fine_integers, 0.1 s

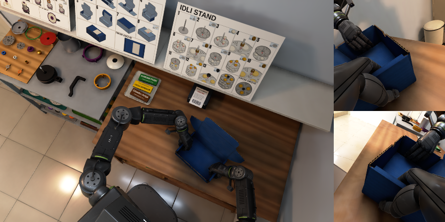R 492 -113 824, -27 -5 -96, -8 100 -3, 5, tips 15 30 104, 17 48 105, 4 48 104, -11 50 101, -23 52 91. L 485 107 824, -28 3 -96, 2 100 2, 5, tips 15 -32 104, 18 -49 105, 4 -49 105, -10 -49 101, -23 -48 92. Base. Camera 223 -40 2122, 25 26 -93, 71 -71 0
49208,-11270,82407,1042,-28630,569,508,1539,3040,10421,1696,4785,10486,381,4831,10392,-1085,5043,10116,-2328,5200,9113,48457,10727,82390,-286,-28593,-348,500,1472,-3162,10398,1797,-4926,10497,374,-4919,10492,-1030,-4914,10120,-2325,-4768,9154,0,0,0

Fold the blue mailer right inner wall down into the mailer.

49185,-11259,81907,1035,-28628,575,0,1538,3136,10371,1697,4736,10436,381,4831,10392,-1085,5026,10109,-2296,5156,9112,48385,10793,81919,-264,-28562,-332,35,1472,-3256,10351,1792,-4878,10502,374,-4918,10492,-1028,-4944,10113,-2320,-4803,9150,-14,-24,-3
